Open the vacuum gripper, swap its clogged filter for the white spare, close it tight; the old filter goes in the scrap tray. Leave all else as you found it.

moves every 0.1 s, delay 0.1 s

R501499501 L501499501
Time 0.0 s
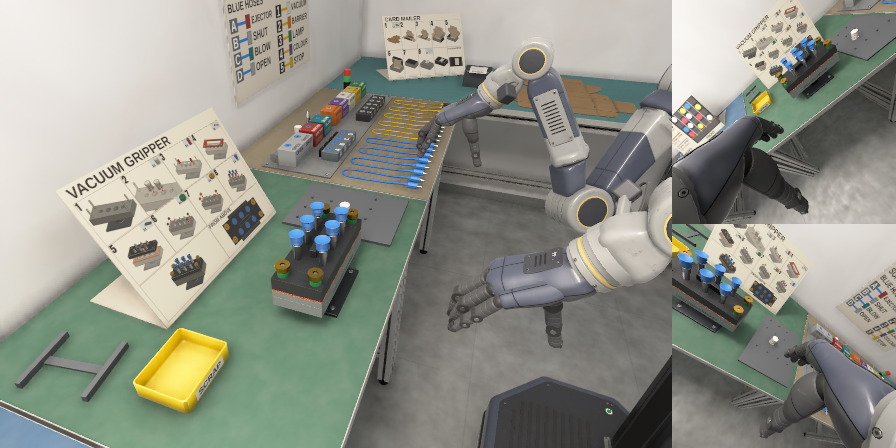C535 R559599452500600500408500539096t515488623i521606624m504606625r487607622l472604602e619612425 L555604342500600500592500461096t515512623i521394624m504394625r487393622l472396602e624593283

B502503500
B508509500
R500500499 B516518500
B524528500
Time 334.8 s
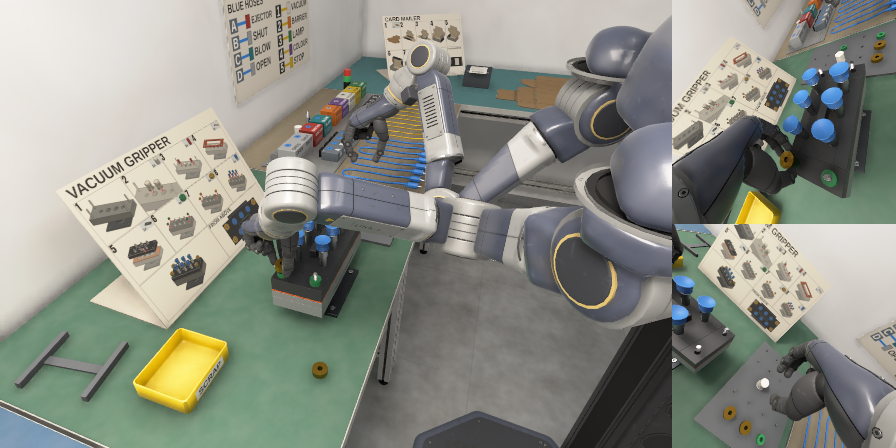C535 R516605466500600500402500519033t515523624i524570625m507570626r490540566l479539560e552611416 L477619390500600500545500411022t515473624i524435625m506436626r490460566l479461560e552597385

L501500499500484500500t501496499i499502499m500503498l500500499e515499503
L502500499500463500500t501487497i499505498m500506497r500500497l500500498
L502500499500452500500t502481494i498507497m500508496l500500497e544502502
L502499499499449500500t503481494i499509497m500509496r500500497
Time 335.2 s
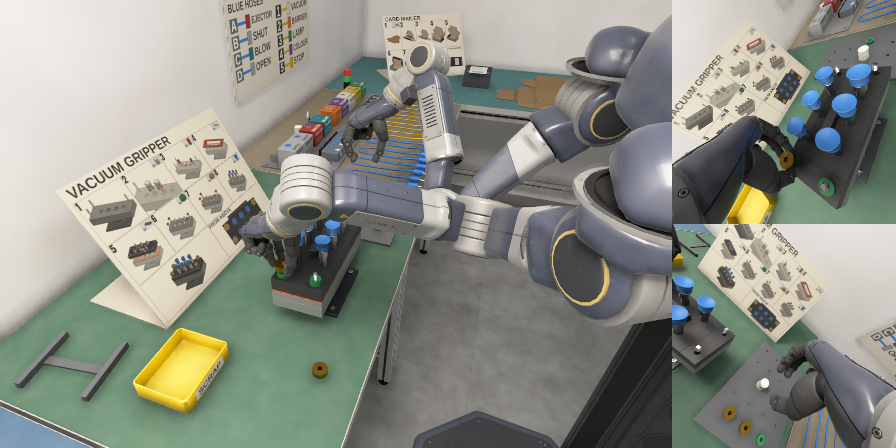C535 R516605466500600500402500519033t515523624i524570625m507570626r490540566l479539560e552611416 L477619390500600500568500426019t514472624i524437625m506438625r490460565l479461559e560597386

L501499499499449500500r500500497l501500497
L501499500500451501500t504484495i498511497m499510496r500500497
L501499500500451501500r500500497l501499498
L501499500500451500500t504483495r500500497l500500498
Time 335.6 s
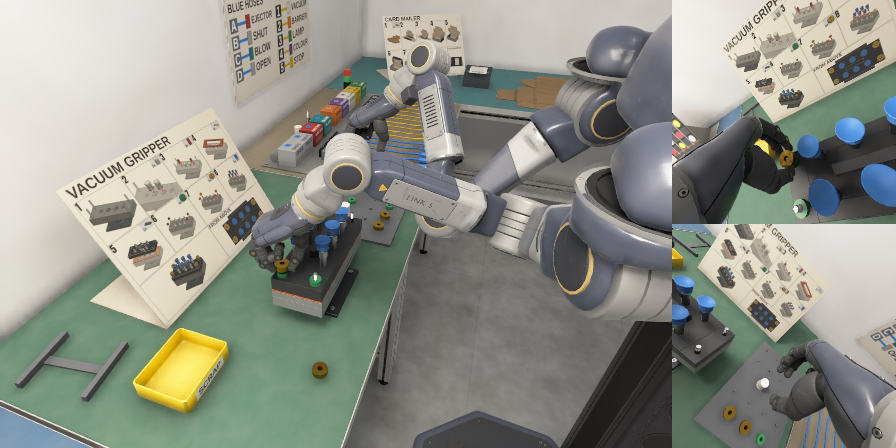C535 R516605466500600500402500519033t515523624i524570625m507570626r490540566l479539560e552611416 L477619390501600500600499494018t514470624i524437625m506437625r491460561l479461555e575597386

L501499500499462500500
L501499500499482500500r499499497l500500498e495494504
L501499499
L501499499500500500500
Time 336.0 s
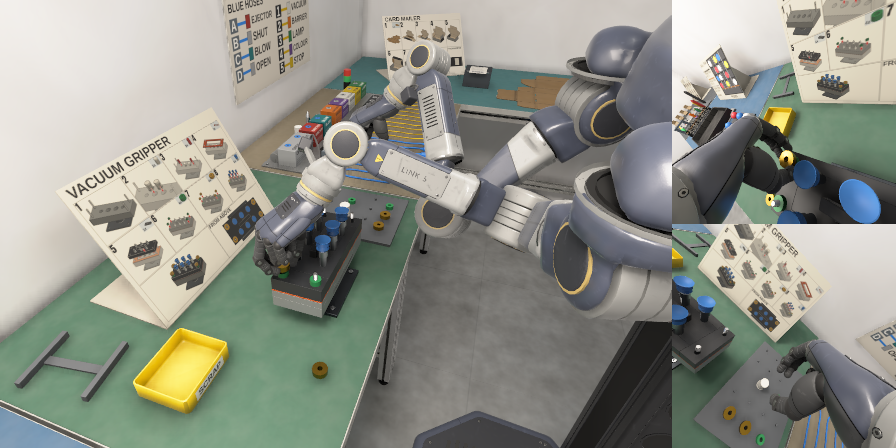C535 R516605466500600500402500519033t515523624i524570625m507570626r490540566l479539560e552611416 L477619390500600500589500545018t514470624i523437625m505438625r490460558l479461553e574594387

Lr500499499l500499499
Lt501491498i499505499m500504499
Lt499500500i500501500m500500501r500500501l500500501
Lt500501500i500499500m500499500r500501501l500501501
Lt500502500i500497500m500498500
Lt500503500i500496500m500496499
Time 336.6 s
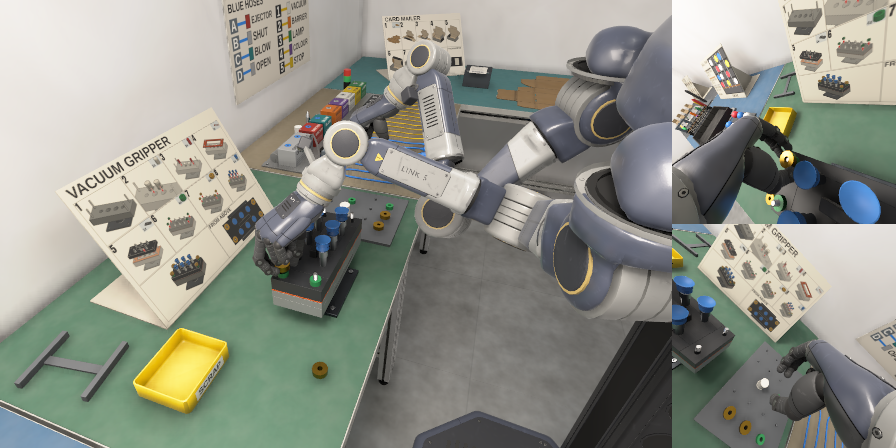C535 R516605466500600500402499519033t515523624i524570625m507570626r490540566l479539560e552611416 L477619390500600500589500545021t514472624i524435626m505437626r490460558l478460553e574594387

Lt500507500i500493500m500492500r500500502l501500502
Lt501505500r500501503l501501504
Lm501496500r500499504
Lr500500503
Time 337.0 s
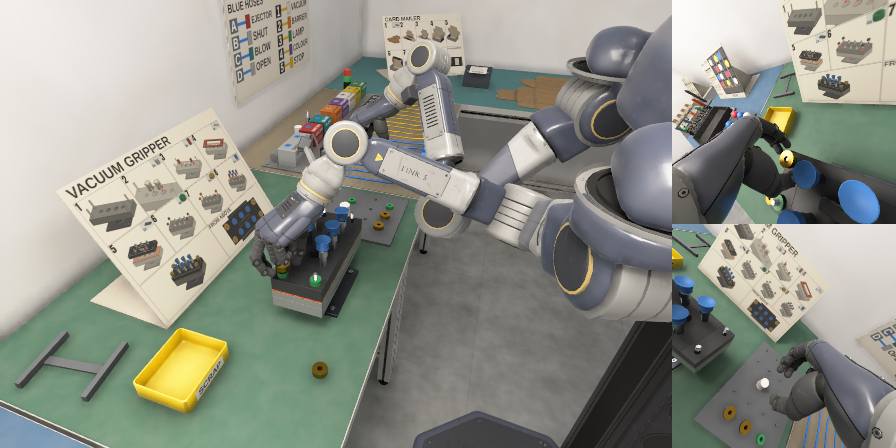C535 R517605466500600500402500519033t515523624i524570625m507570626r490540566l479539560e552611416 L477619390500600500589500545034t515478624i524428626m505429626r490460560l479461555e574594387

Lm501499500l500500502
L501500499500511500500r500500502
L501500499500531500500r500500502l500500502
L500499499501544500500r500500502
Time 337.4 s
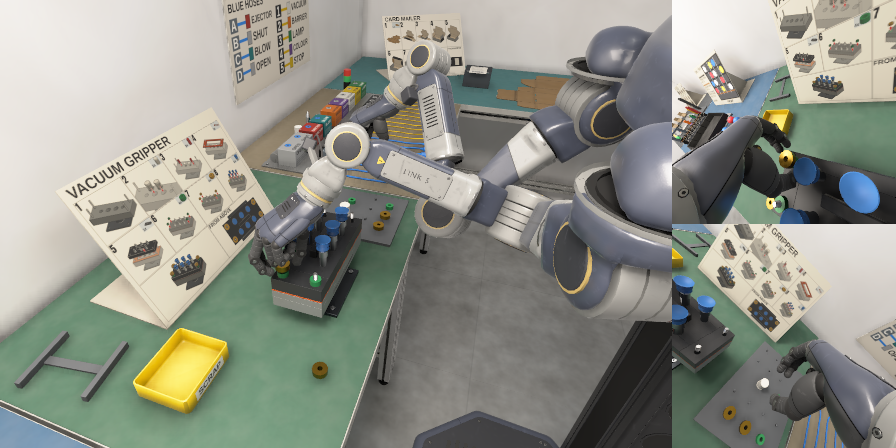C535 R516605466500600500402500519033t515523624i524570625m507570626r490540566l479539560e552611416 L477619391501600499595500532035t515478624i524427626m506428625r490460563l479461558e575594387

L500499498501548500500r500500502l500500501e494501501
L500499498500549500500i500501500
L500499499500550500500
L500500499500551500500
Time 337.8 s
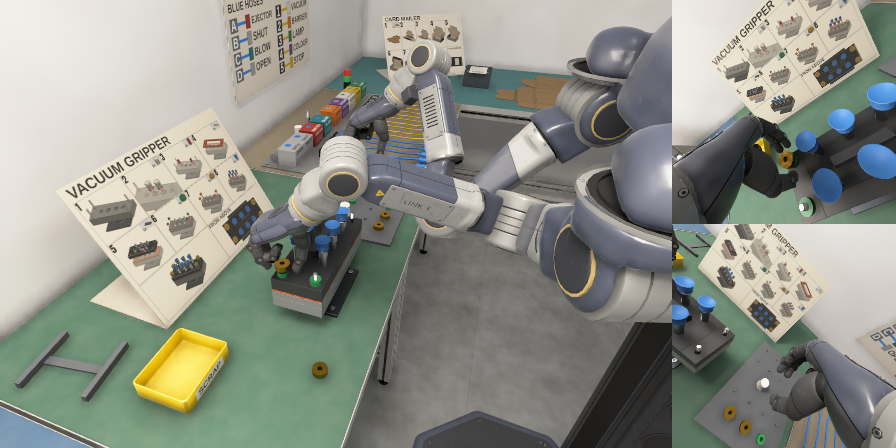C535 R517605466500600500402499519033t515523624i524570625m507570626r490540566l479539560e552611416 L477619390501600499592499461035t515478624i524428626m507428625r490460566l479461559e572596387

L501500498501551500500e454497499
L501499498501543500500
L501498499501524500500
L501499499
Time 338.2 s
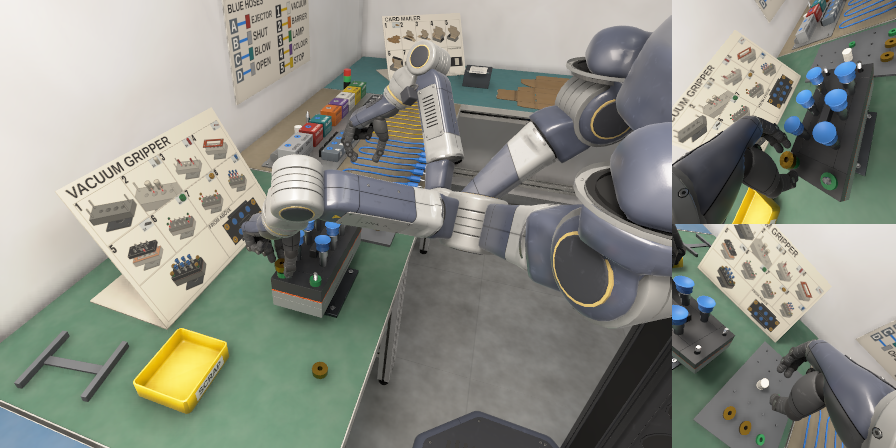C535 R516605466500600500402500520033t515523624i524570625m507570626r490540566l479539560e552611416 L477619390499600499547500412035t515478624i524428626m507428625r490460566l479461559e555595386

hold
hold
Lt500496501i500507500m500505500
hold
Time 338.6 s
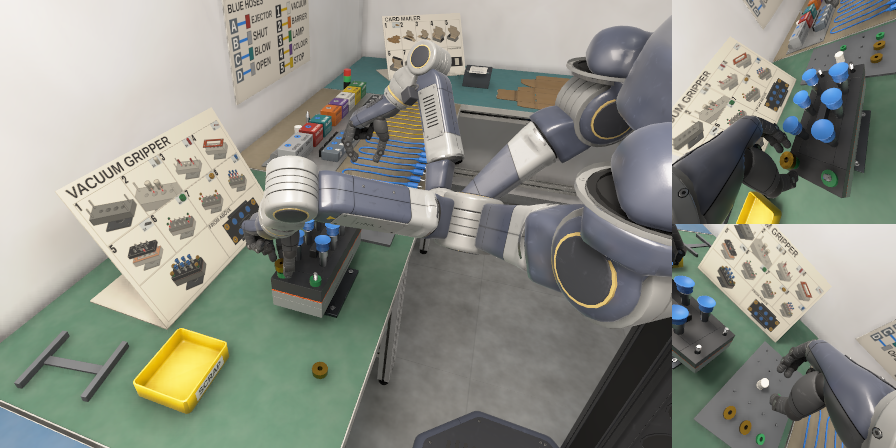C535 R517605466500600500402499519033t515523624i524570625m507570626r490540566l479539560e552611416 L477619390500600500545500411035t515478624i524429626m507428625r490460566l479461559e553595386

Lt500495500i500507500m500505500
Lt500494500i500507500m500505500
Lt500494500i500507500m500505500
Lt500499500i500502499m500505500
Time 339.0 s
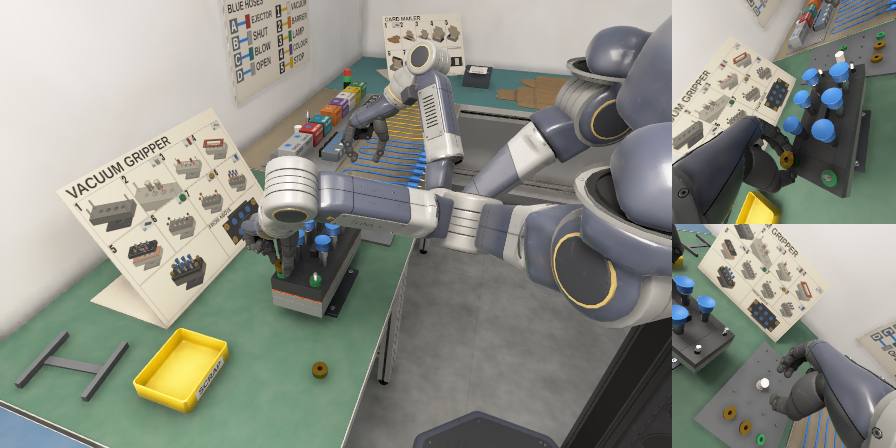C535 R516605466500600500402500519033t515523624i524570625m507570626r490540566l479539560e552611416 L477619390500600500545500411022t515473625i524437627m507435626r490460566l479461559e553595386

L501500499500492500500t500500499
L501500499500472500500t501490497i499508497m500503498e527501504
L501500499500455500500t502482495i498512497m499506497r500500497l500499498
L502499499500449500500t503477493i498514496m499508496l501500497e544501501
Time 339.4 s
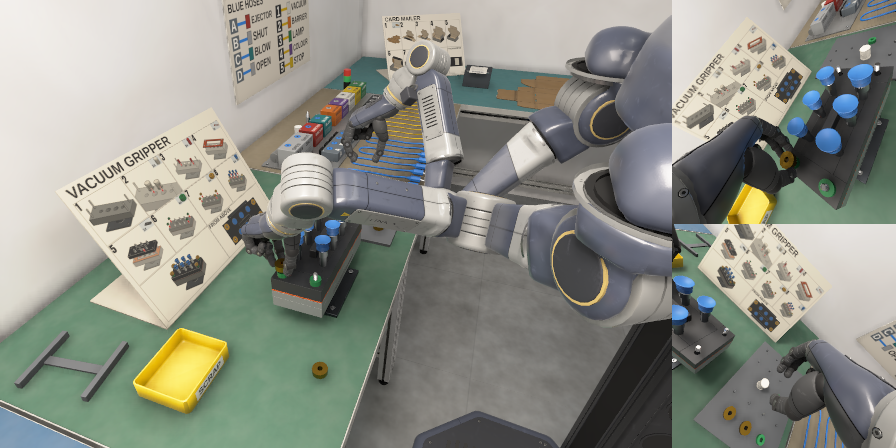C535 R516605466500600500402500519033t515523624i524570625m507570626r490540566l479539560e552611416 L477619390501600500569499427019t514472624i524438626m507437625r490460566l479461559e558595387

L502499499500449500500t505477493m499509496r500500497l501499497
L501500499499450501500r500500497l501499498
L501500500499451501500i497514496r500500497l500500498
L501499500500451500500r500500497l500500498
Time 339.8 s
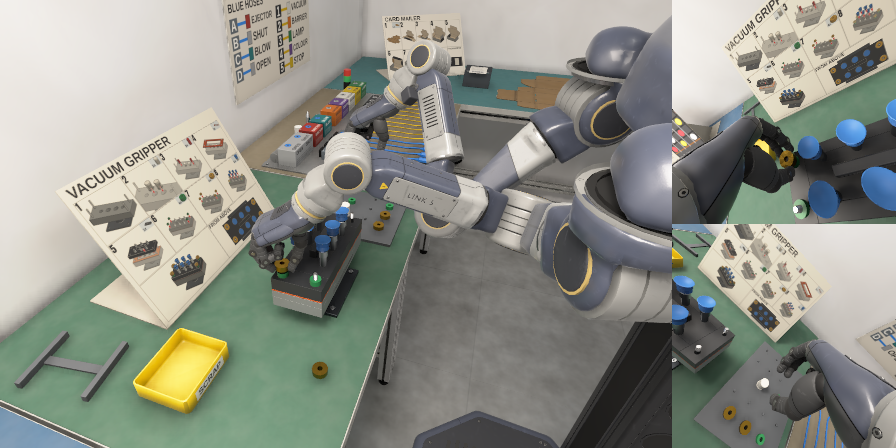C535 R516605466500600500402500519033t515523624i524570625m507570626r490540566l479539560e552611416 L477619390501600500600499496017t513470624i525438626m506438625r490460561l479460555e574595387

L501499500500456500500e495490505
L501499500499474501500t506479493i496515495r500499497l500499498
L501499500499491500500
hold
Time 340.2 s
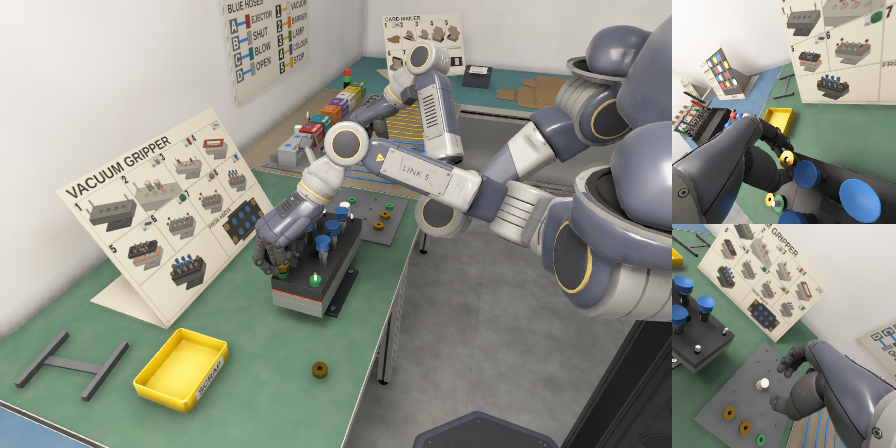C535 R516605466500600500402500519033t515523624i524570625m507570626r490540566l479539560e552611416 L477619390500600500589501545017t513470624i525438626m506438625r490459558l479460553e575593388

L501500499500500500500t506485496i498512496m500506498r499499499l500499498
hold
Lr500499499
Lt503489497i498509497m500504498
Lt501497499i499503499m500501499
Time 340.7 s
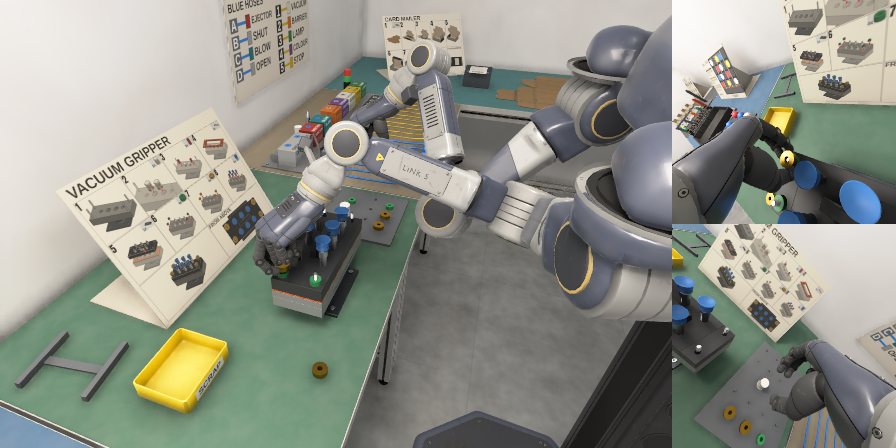C535 R516605466500600500402499519033t515523624i524570625m507570626r490540566l479539560e552611416 L477619390500600500589500545018t514471624i525438626m506438625r490458556l478459551e575593388

Lt500501500i500499500m500499500r500501501l500500501
Lt500502500i500498500m500498500
Lt500503500i500497500m500497500
Lt500504500i499495500m500496500
L500499499t501506500i499490499m500491500r500500503l500500502
Lt501504500i499493499m500494500r500501503l501502505
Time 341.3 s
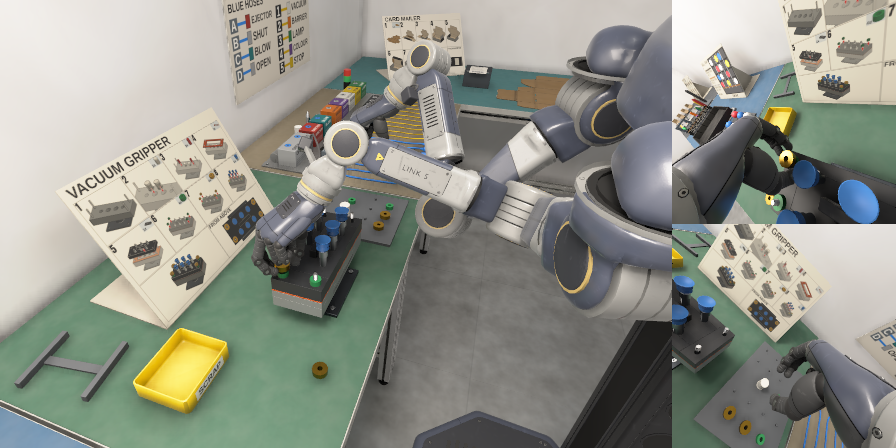C535 R516605466500600500402500519033t515523624i524570625m507570626r490540566l479539560e552611416 L477619390500600500589500545028t514475624i524432626m506433625r490459557l478459552e575593388

Li500497499l500501503
Lr500500505
L501500499500505500500i500501500l500500502
L501500499500523499500l500500503
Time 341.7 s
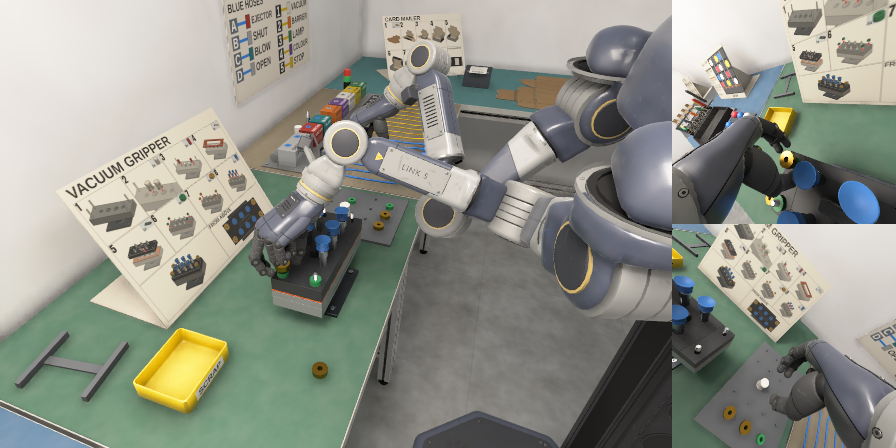C535 R516605466500600500402500519033t515523624i524570625m507570626r490540566l479539560e552611416 L477619390500600499591500542036t515479624i524427625m506428625r490460564l478460556e575593388

L501500499500540499500r500500502l500500502e502510495
L501499498501547500500l500500502e493515493
L500499498501549501500l501501502
L500499499501550501500
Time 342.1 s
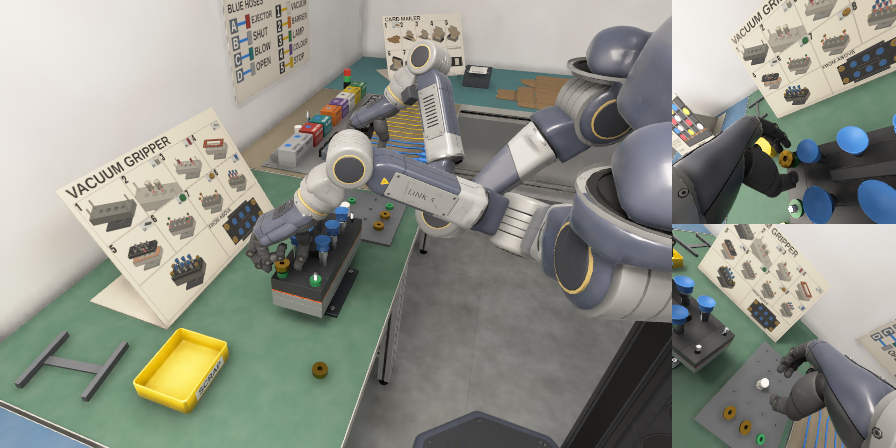C535 R517605466500600500402499519033t515523624i524570625m507570626r490540566l479539560e552611416 L478619390501600499599499486036t515479624i524428625m506428625r490460565l478460559e575597386

L500499499500550500500
L500499499500551500500e457492504
L501499499501549500500e455487503
L501499499502532500500
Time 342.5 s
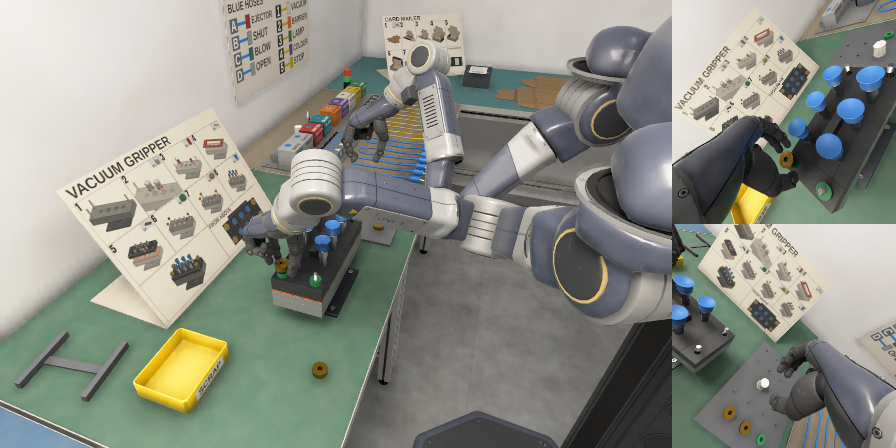C535 R516605466500600500402500519033t515523624i524570625m507570626r490540566l479539560e552611416 L477619390499600499554500416036t515479624i524428625m506428625r490460566l479461560e556596386

L501499499501512499500
hold
L501499499
Lt500496500i500504500m501503500
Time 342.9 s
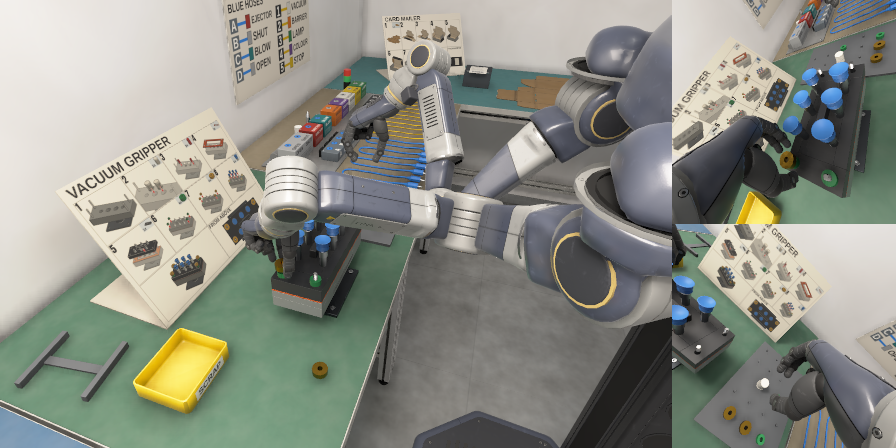C535 R517605466500600500402499519033t515523624i524570625m507570626r490540566l479539560e552611416 L477619390500600500545500411036t515479624i524428625m506428625r490460566l479461560e553595386

Lt500495500i500505500m501505500
Lt500495500i500505500m500505500
Lt500495500i500505500m500505500
Lt500495500i500505500m500505500
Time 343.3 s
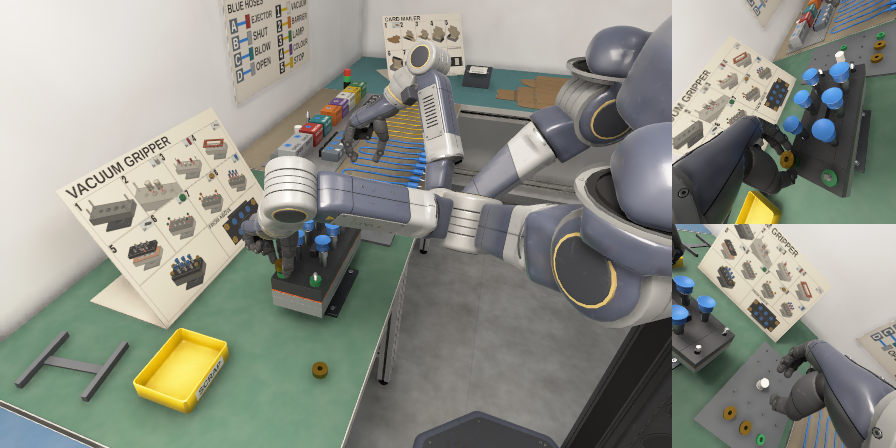C535 R516605466500600500402500519033t515523624i524570625m507570626r490540566l479539560e552611416 L477619390500600500545500411026t515474624i524433626m506433625r490460566l479461560e553595386

Lt500501500i500506500m500505500
Lt500501500i500503500m500505500
Lt501492498i499503499m500503499l500500499
Lt502483496i499506498m500504498r500500498l500500497
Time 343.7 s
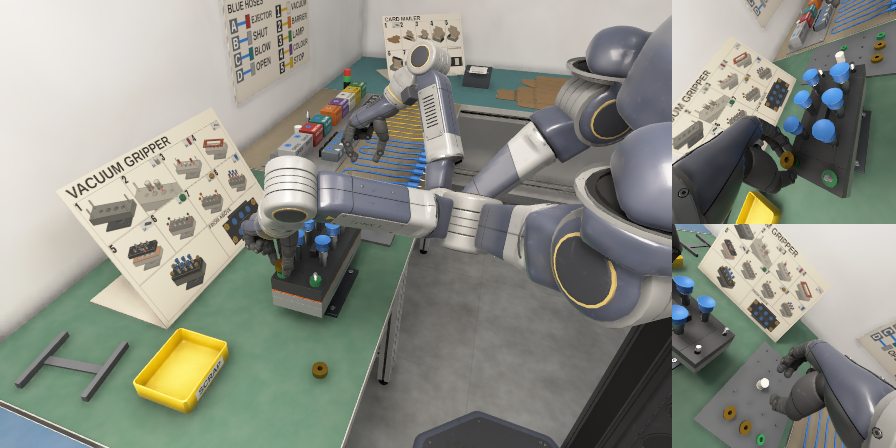C535 R516605466500600500402500519033t515523624i524570625m507570626r490540566l479539560e552611416 L477619390500600500545500411022t515474625i524437626m507438626r490460566l479461560e553595386

Lt502477493i498509497m499507496r500500497
L501500499500498500500m499508496l501500497
L501500500500480500500t503479493i498511496m499510496r500500497
L501499500500460500500r500500497l501499498e538502504
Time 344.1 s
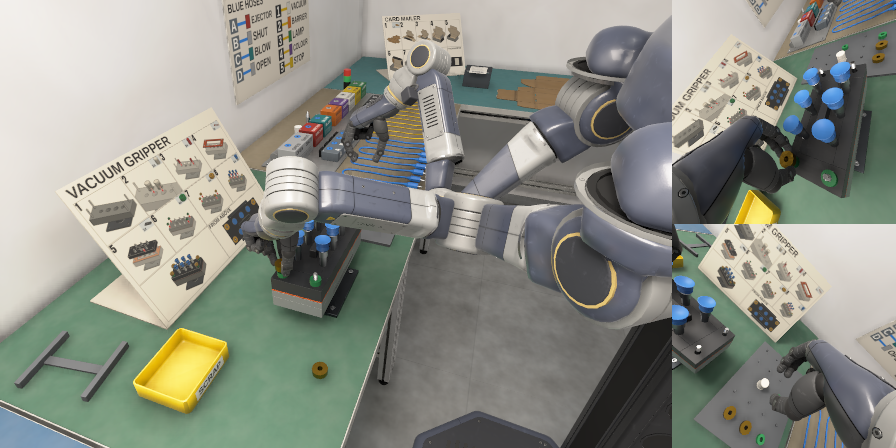C535 R516605466500600500402500519033t515523624i524570625m507570626r490540566l479539560e552611416 L477619390501600500550499414018t514470624i523437626m506438625r491460563l479461556e553595386

L501499500500451501500m500509497l500500498
L501499500500449501500r500500497l500500498
L501499499500450500500e532496500
L501500500499451500500r499499497l500499498
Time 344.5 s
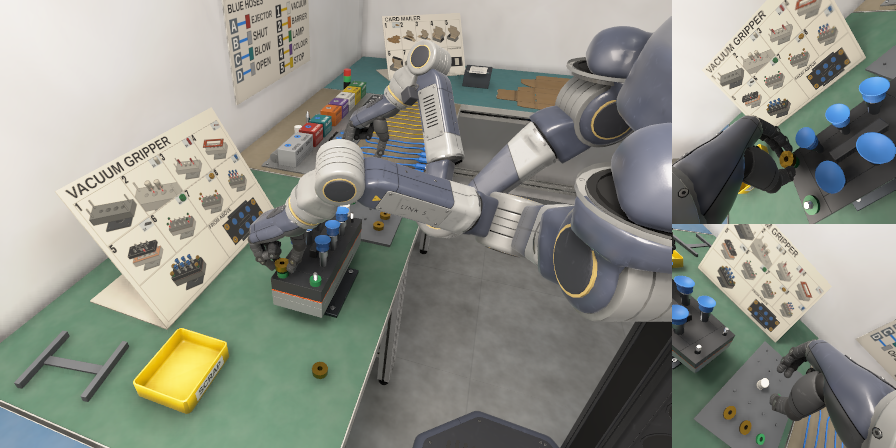C535 R517605466500600500402500519033t515523624i524570625m507570626r490540566l479539560e552611416 L477619390500600500595500470018t514470624i524437625m506437625r491460559l479460554e570596386

L501500500499451500500
L500499500500451501500
L500499500500465501500t504480494m500510496r500499499l500499499
L500499499499486500500
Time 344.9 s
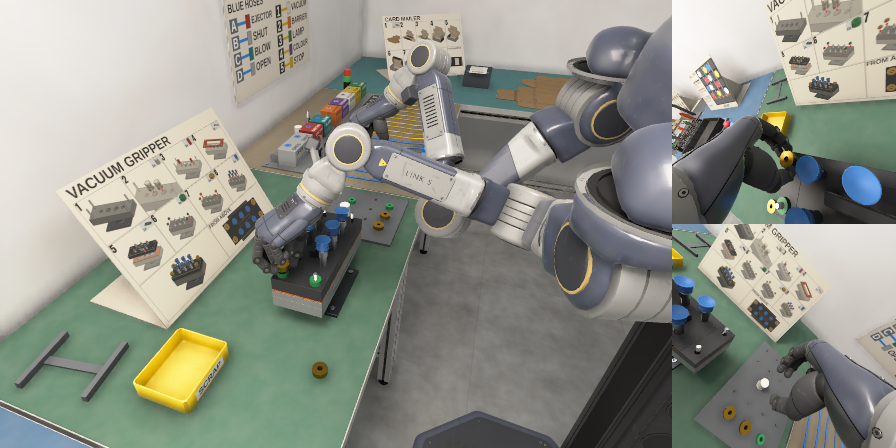C535 R516605466500600500402499519033t515523624i524570625m507570626r490540566l479539560e552611416 L477619390500600500592500540018t514470624i524437625m506438625r490459557l479459552e575594387

hold
L500499499500500500500m499509496r500498499
Lt503481494i499510497m499508496r500499499
Lt501491498i499504499m500504499
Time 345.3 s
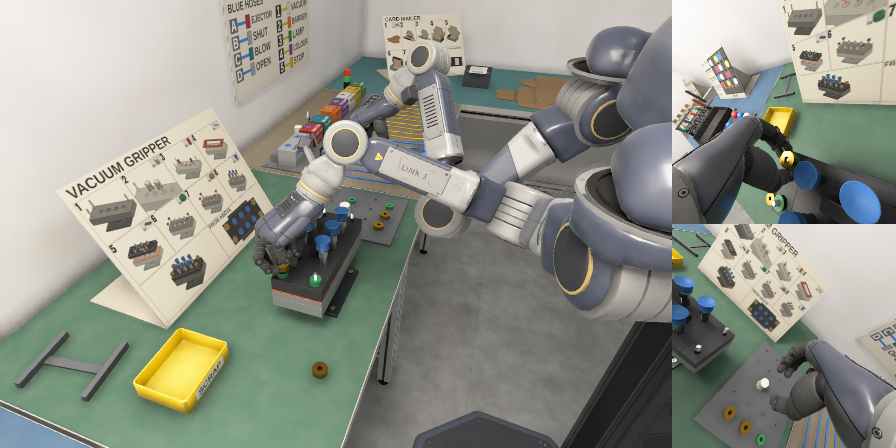C535 R517605466500600500402500519033t515523624i524570625m507570626r490540566l479539560e552611416 L477619390500600500589500545018t514471624i524437625m506438625r490458556l478459551e574593388

Lt500501500i500499500m501500500r500501501
Lt500502500i500498500m501498500
Lt500502500i500497500m500497500
Lt500503500i500496500m500496500
Lt501507500i500493500m500492500r500501502l500501502
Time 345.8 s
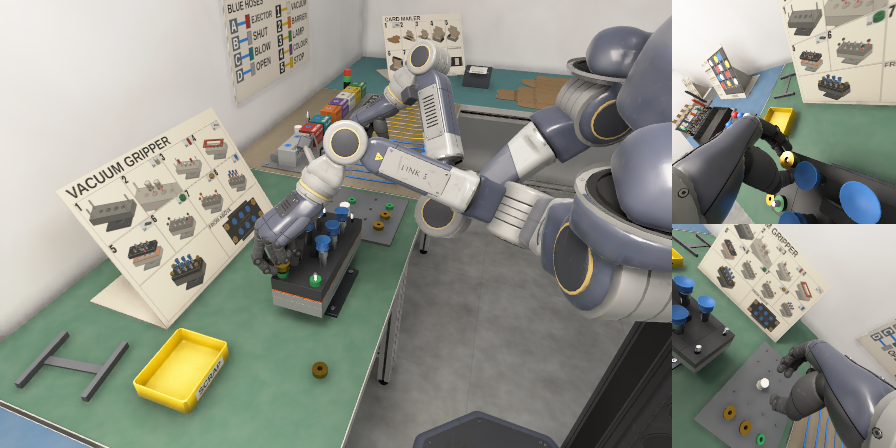C535 R516605466500600500402499519033t515523624i524570625m507570626r490540566l479539560e552611416 L477619390500600500589500545024t514474625i524434625m507435625r490459557l478459551e574593388

L501500499t501505500r500501504l500502505
Ll500501504
Lr500500506
Ll500500502
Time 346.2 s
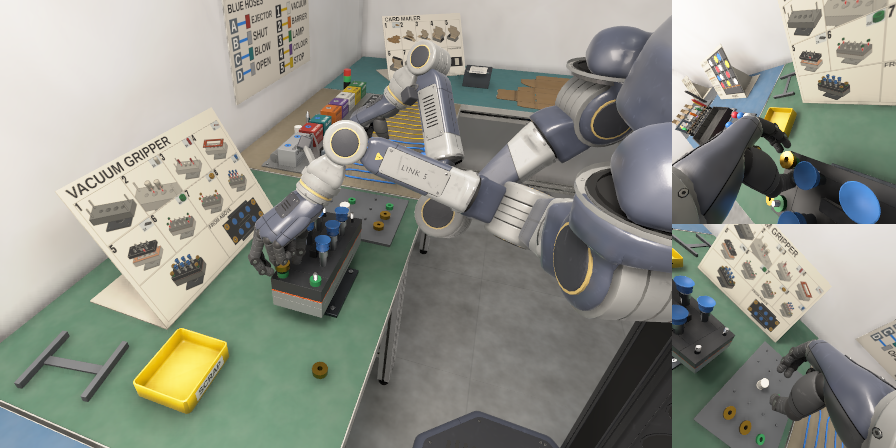C535 R516605466500600500402500519033t515523624i524570625m507570626r490540566l479539560e552611416 L477619390500600500589500545036t515479625i524428625m507428625r490460561l478460556e574593388

L501500499500515500500t500499500r500500504e504499500
L501500499500535500500
L501499499501545500500l501500502e497513493
L501499498500548500500
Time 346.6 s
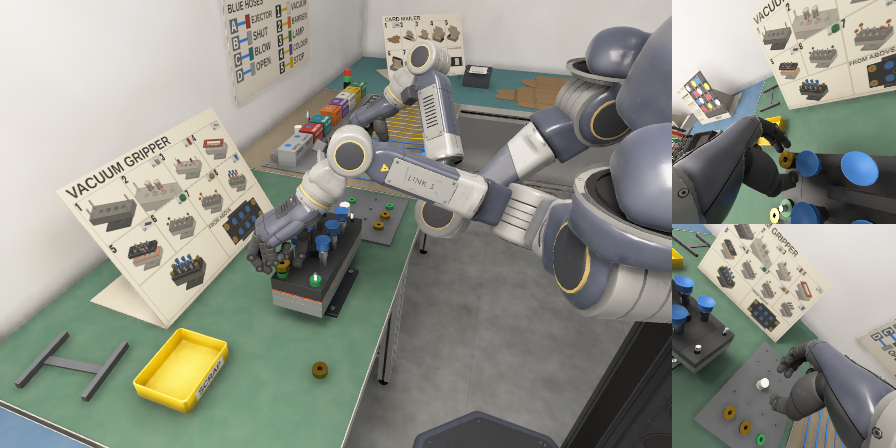C535 R517605466500600500402500519033t515523624i524570625m507570626r490540566l479539560e552611416 L477619390501600500599499512035t515478625i524428625m507428625r490460566l478460557e576593387

L500499498500549500500
L500500499501550500500l500501501
L500499499501551500500
L501499499501552500500e453492501
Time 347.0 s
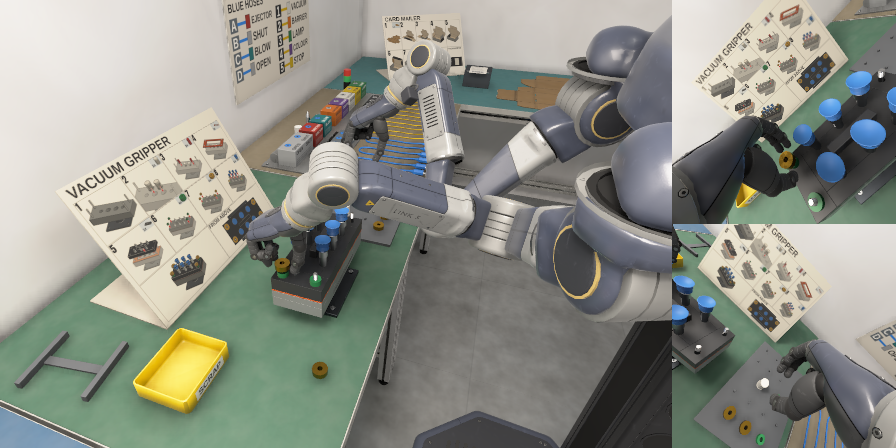C535 R516605466500600500402499519033t515523624i524570625m507570626r490540566l479539560e552611416 L477619390500600499581499441035t515478625i524428625m507428625r490460566l479461559e567597386

L501499499501540500500
L501499499501519500500
L501499499
hold
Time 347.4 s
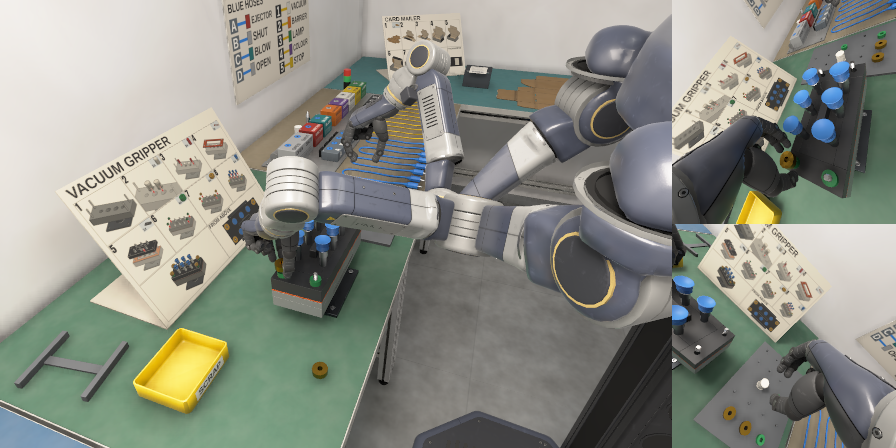C535 R516605466500600500402500519033t515523624i524570625m507570626r490540566l479539560e552611416 L477619390499600500545500411035t515478625i524428625m507428625r490460566l479461560e553596385

hold
Lt500494500i500505500m499505500
hold
Lt500495500i500505500m500505500
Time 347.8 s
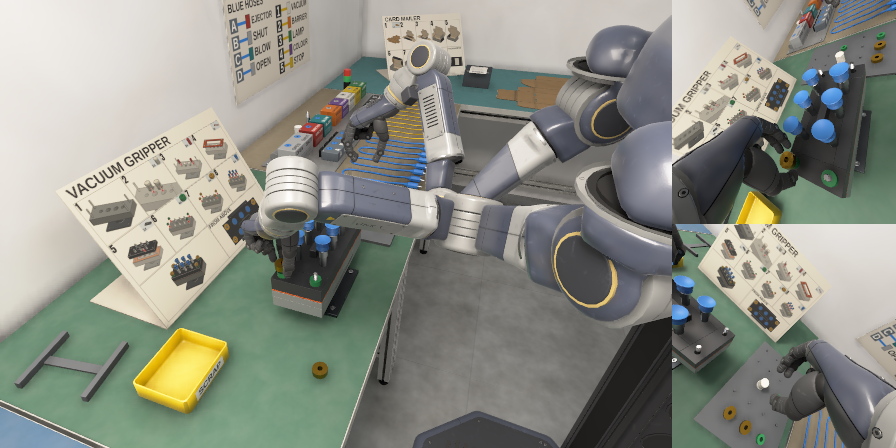C535 R516605466500600500402500519033t515523624i524570625m507570626r490540566l479539560e552611416 L477619390500600500545500411030t515475625i524431625m506430626r490460566l479461560e553595385

Lt500495500i500505500m500505500
Lt500500499i500505500m500505500
Lt500501500i500505500m500506500
Li500501500m500503500
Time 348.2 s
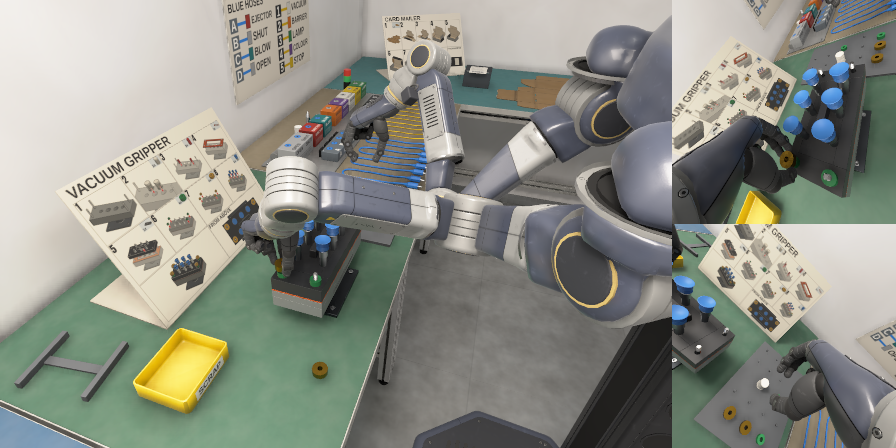C535 R516605466500600500402499519033t515523624i524570625m507570626r490540566l479539560e552611416 L477619390500600500545500411022t515473624i524436626m506436626r490460566l479461560e553595386

Lt501490498i499503499m500503498
Lt502482495i499506498m500505497r500500497l501499498
Lt502480494i499508497m500506496
L501499499500489500500t502482495m500507497r500500497l501500497
L501499500500468500500i498509497m499508497r500500497l500500497e530501504
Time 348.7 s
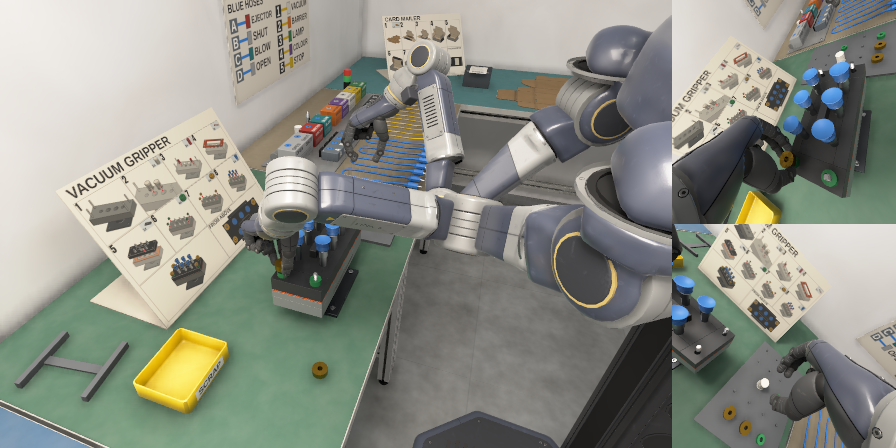C535 R516605466500600500402500519033t515523624i524570625m507570626r490540566l479539560e552611416 L477619390500600500545500411019t514471624i524437625m506437625r490460564l479461558e553595386

L501499500499453500500
L501499500500449500500t503482494r500500497l500500498e543500501
L501499499500449501500t504480494i499510497m500509497r500500497l500499498
L501499499499450500500l500499498
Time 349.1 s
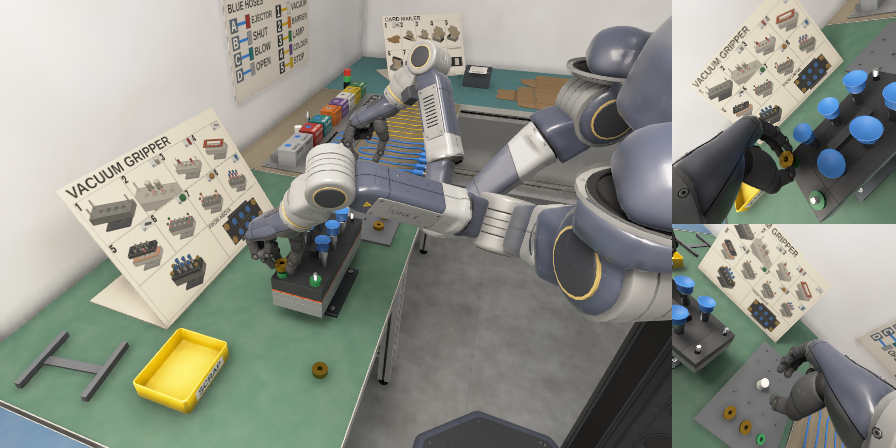C535 R517605466500600500402499519033t515523624i524570625m507570626r490540566l479539560e552611416 L477619390501600500589499454018t514471624i524437625m506438625r491460560l479461555e568596387

L501499500499451500500m500509496r499499498l500499498
L501500500499451501500l500499498
L500499500499459501500
L500499499500478500500r500499499l500499499
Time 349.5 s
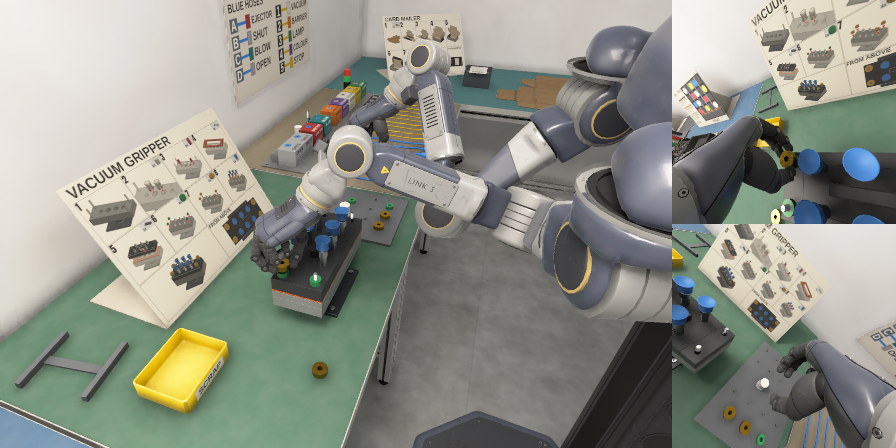C535 R516605466500600500402500519033t515523624i524570625m507570626r490540566l479539560e552611416 L477619390500600500596500527018t514470624i525437625m506438625r490459557l478459552e576594387

L500499499
L500499499500499500500t504482495m500508497r500499499
Lt503486496i498507498m500506498r500499499
hold
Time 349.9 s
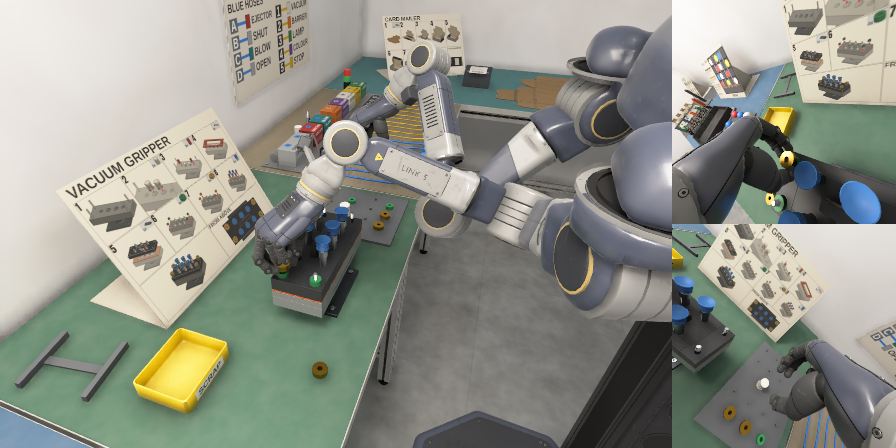C535 R517605466500600500402500519033t515523624i524570625m507570626r490540566l479539560e552611416 L477619390500600500589500545018t514471624i524437625m507438625r490458556l478458551e574593387

Lt502491498i499504499m500504499
Lt500498500i500501500m500501500
Lt500501500i501499500m500499500r500501500
Lt500502500i500498500m500498500
Lt500503499i500496499m500496499
Lt501505500i500493500m500493500r500500502l500501501
Lt501505500i500493500m500493500r500501504l500500503
Lt501503500r500501503l501502505
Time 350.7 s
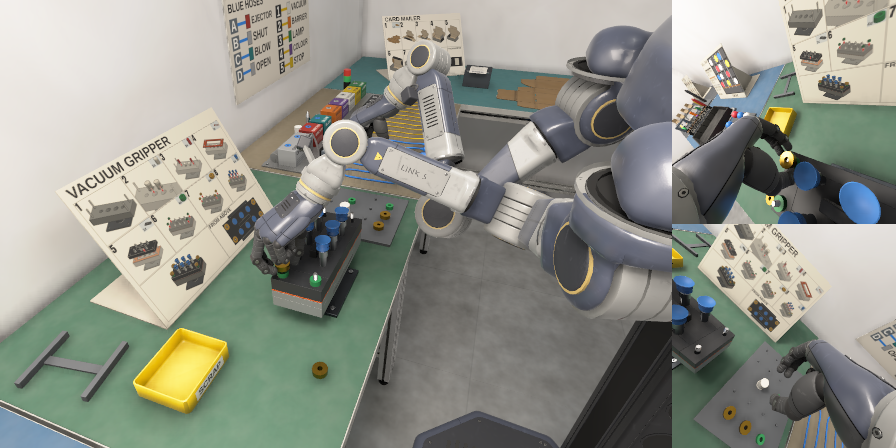C535 R516605466500600500402500519033t515523624i524570625m507570626r490540566l479539560e552611416 L477619390500600500589500545028t514476624i525432625m507433625r490459557l478458551e574593387

Li499498500r500501506l500501503
Ll501502503
L501500499500508500500r500500504l501501503e503498501
L501500499500527500500r500500502
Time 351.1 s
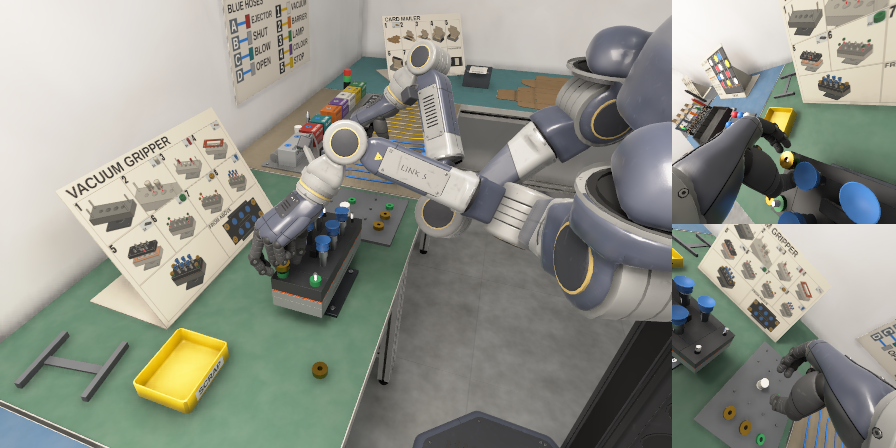C535 R516605466500600500402500519033t515523624i524570625m507570626r490540566l479539560e552611416 L477619390500600500589500545035t515478624i524428625m507428625r490460563l478460556e574593387

L501500499500542500500r500500502l500500502e502509495
L501499498500547500500e490516492
L501499498500549500500l500500501
L500500499501550500500
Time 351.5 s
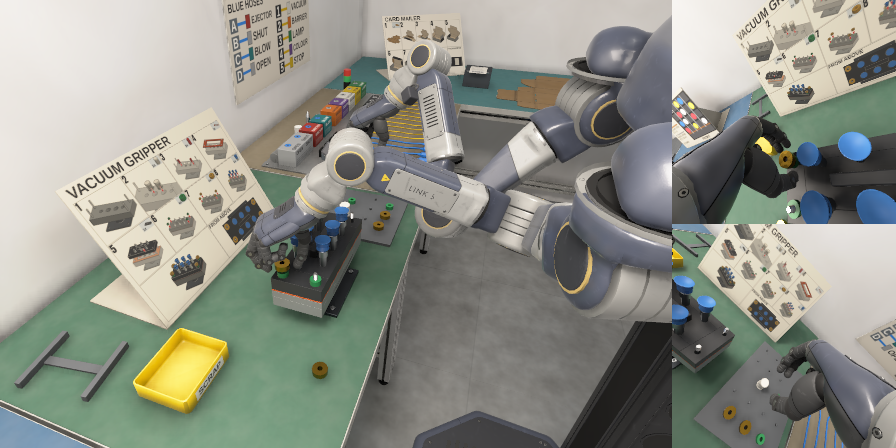C535 R517605466500600500402499519033t515523624i524570625m507570626r490540566l479539560e552611416 L477619390501600499600499492035t515478624i524428625m507428625r490460566l479461559e574597386

L500500499501551500500
L501499499501552500500e456492503
L501499499501547500500
L500498499501527500500e473493500
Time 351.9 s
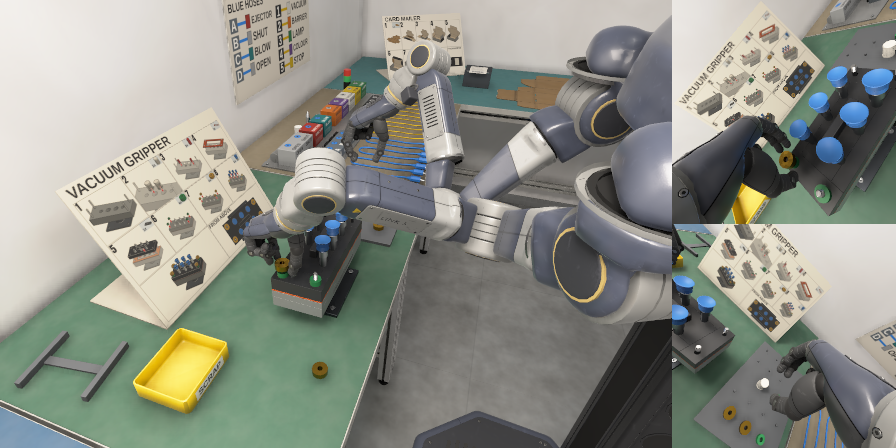C535 R516605466500600500402500519033t515523624i524570625m507570626r490540566l479539560e552611416 L477619390500600499565499424035t515478624i524428625m507428625r490460566l479461559e559597386

L501499498
L502499499500501499500
hold
hold
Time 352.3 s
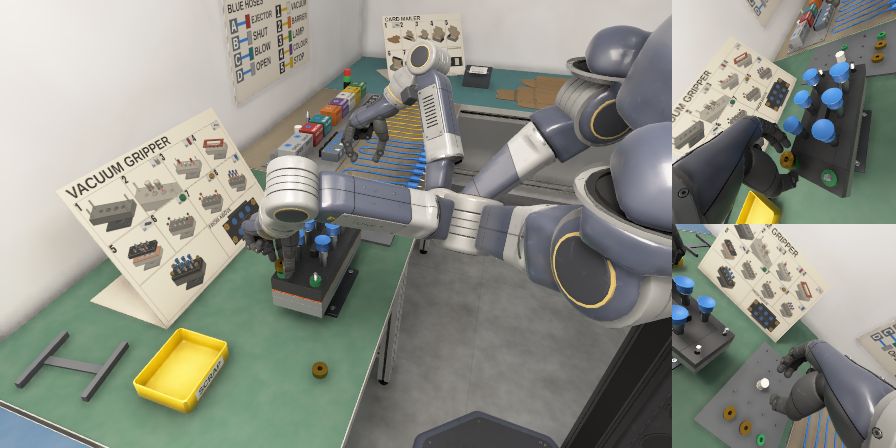C535 R516605466500600500402499519033t515523624i524570625m507570626r490540566l479539560e552611416 L477619390500600500545500411035t515478624i524428625m507428625r490460566l479461559e553595386

Lt500496500i500505500m500505500
hold
Lt500496500i500505500m500505500
Lt500496500i500505500m500505500
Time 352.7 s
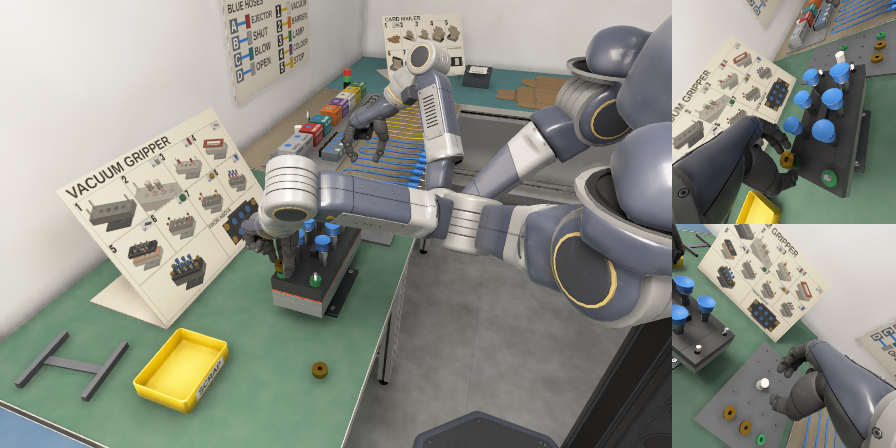C535 R516605466500600500402500519033t515523624i524570625m507570626r490540566l479539560e552611416 L477619390500600500546500411029t515476624i524432625m507432625r490460566l479461559e553595386

Li500505500m500505500
Lt500496500i500505500m500505500
Lt500501500i500501500m500501500
Lt500493498i499503499m499504498r500500499l500500499
Lt501485496i499506498m499507497r500500497l500500497
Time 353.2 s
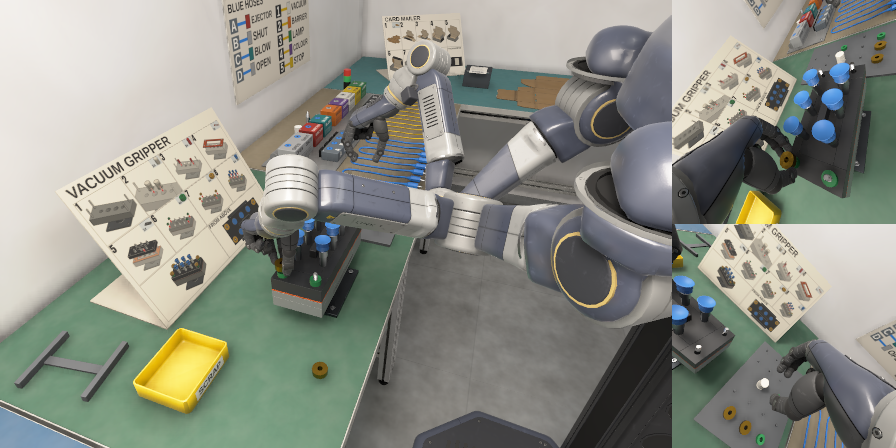C535 R516605466500600500402500519033t515523624i524570625m507570626r490540566l479539560e552611416 L477619390500600500546500411022t515474624i524437626m507436626r490460566l479461559e553595386

Lt502480494i499509497m499509496l501500497
L501500499500496500500r500500497
L501500499500477500500t502481494i499510497m500510496r500500497l501499498
L501500499500457500500r500500497l500500498e540502503
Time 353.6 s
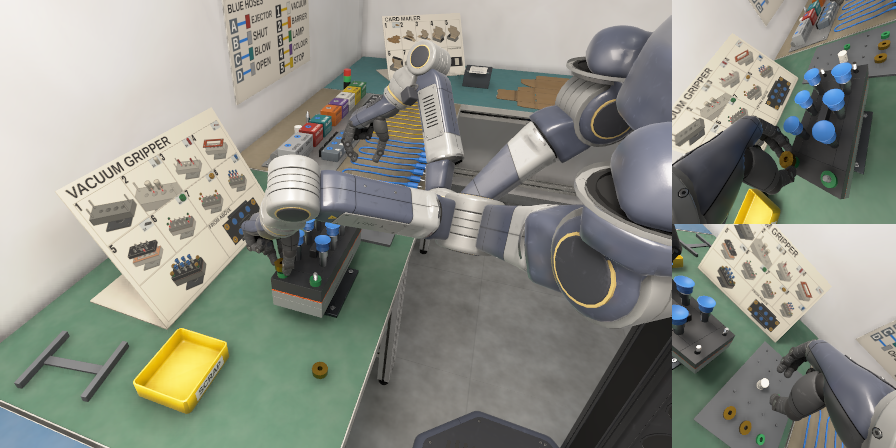C535 R516605466500600500402500519033t515523624i524570625m507570626r490540566l479539560e552611416 L477619390500600500552499415019t515471624i524438625m506437625r490460563l479461556e553595386

L501499499500450501500r500500497l500500498
L501500499500449501500r500500497l500500498
L501500499499450500500
L501500499499451500500r500499498l500499498
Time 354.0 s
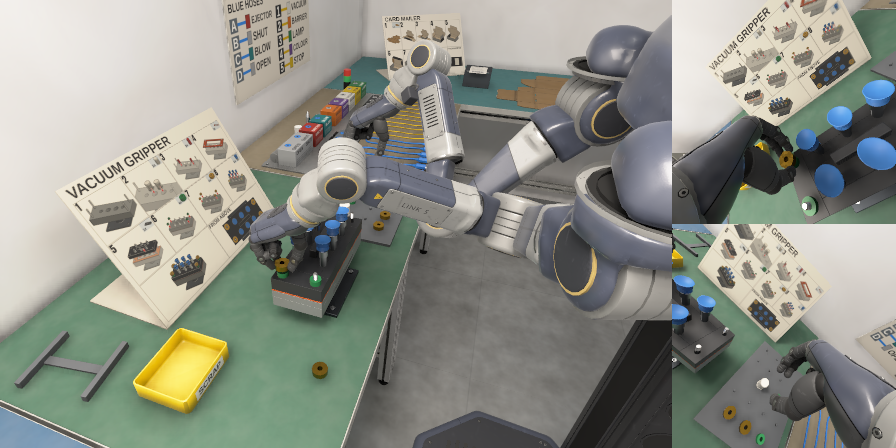C535 R517605466500600500402500519033t515523624i524570625m507570626r490540566l479539560e552611416 L477619390500600500596500473018t515471624i525438625m506437625r490460559l479461553e571596386

L501500499500451500500
L500500499500453500500
L500499499499470500500r499499499l500499499e494492506
L500499499499489500500
